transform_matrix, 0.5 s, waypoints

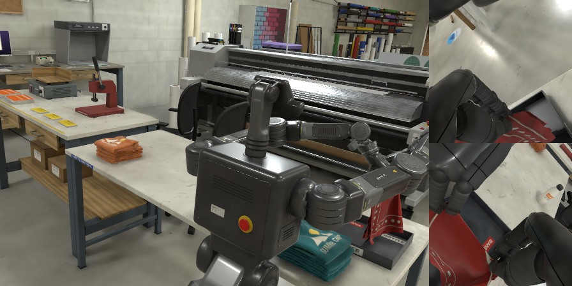R 598 -227 238, 0 0 -100, -23 97 0, 0, tips 16 39 125, 22 50 126, 5 48 125, -13 47 122, -28 49 109. L 459 -228 237, 0 0 -100, -2 100 0, 0, tips 15 -37 125, 21 -50 126, 3 -52 126, -13 -48 122, -27 -49 109. Base. Camera -839 -579 778, 72 62 -31, 67 -74 6
right matrix: -0.972 -0.233 0.001 0.598 -0.233 0.972 -0.004 -0.227 0.000 -0.004 -1.000 0.238; gripper: 0.000; thumb: 0.016 0.039 0.125; index: 0.022 0.050 0.126; middle: 0.005 0.048 0.125; ring: -0.013 0.047 0.122; little: -0.028 0.049 0.109
left matrix: -1.000 -0.018 0.000 0.459 -0.018 1.000 -0.002 -0.228 0.000 -0.002 -1.000 0.237; gripper: 0.000; thumb: 0.015 -0.037 0.125; index: 0.021 -0.050 0.126; middle: 0.003 -0.052 0.126; ring: -0.013 -0.048 0.122; little: -0.027 -0.049 0.109
base: 0.000 0.000 0.000

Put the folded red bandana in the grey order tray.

right matrix: -0.970 -0.244 0.000 0.597 -0.244 0.970 -0.010 -0.222 0.003 -0.009 -1.000 0.210; thumb: 0.019 0.068 0.111; index: 0.019 0.032 0.117; middle: 0.004 0.040 0.121; little: -0.028 0.050 0.109
left matrix: -1.000 -0.018 0.003 0.460 -0.018 1.000 -0.004 -0.222 -0.003 -0.004 -1.000 0.210; thumb: 0.018 -0.069 0.110; index: 0.020 -0.033 0.118; middle: 0.004 -0.044 0.122; ring: -0.013 -0.046 0.122; little: -0.027 -0.050 0.109
